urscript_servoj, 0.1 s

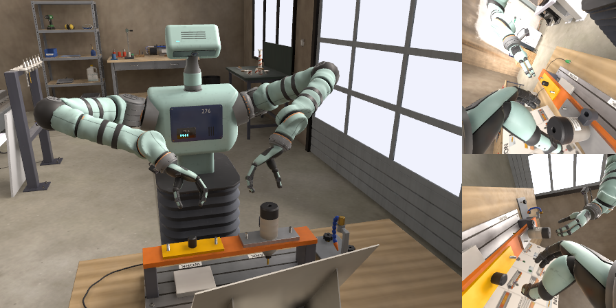R joints 92 67 -91 126 56 -37 20, 462 -76 1077, 60 0 -80, 7 100 5, 42, tips 13 12 104, 18 67 106, 3 66 105. L joints -66 147 70 105 135 -34 -42, 469 136 1107, 34 3 -94, -9 100 0, 72, tips 13 3 105, 18 -82 105, 3 -82 106. Torso joints 315. Base. Camera 1408 -175 1561, -92 21 -34, 22 97 -1
servoj([1.6019, 1.1659, -1.5822, 2.2069, 0.9737, -0.6438, 0.3512]) # right
rq_move(122) # right
set_thumb([0.013, 0.012, 0.104]) # right
set_index([0.018, 0.067, 0.106]) # right
set_middle([0.003, 0.066, 0.105]) # right
servoj([-1.1578, 2.5632, 1.2152, 1.8402, 2.3561, -0.5864, -0.7415]) # left
rq_move(28) # left
set_thumb([0.013, 0.003, 0.105]) # left
set_index([0.018, -0.082, 0.105]) # left
set_middle([0.003, -0.082, 0.106]) # left
set_torso([0.315])
set_base([0.000, 0.000, 0.0000])

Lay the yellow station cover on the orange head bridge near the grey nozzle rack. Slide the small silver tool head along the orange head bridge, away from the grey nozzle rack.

servoj([1.6160, 1.1529, -1.5979, 2.1902, 1.0137, -0.6449, 0.3478]) # right
set_index([0.018, 0.066, 0.106]) # right
set_middle([0.003, 0.067, 0.105]) # right
servoj([-1.1588, 2.5630, 1.2155, 1.8399, 2.3567, -0.5865, -0.7425]) # left
set_index([0.018, -0.081, 0.105]) # left
set_middle([0.003, -0.081, 0.106]) # left
set_base([0.000, 0.000, 0.0001])
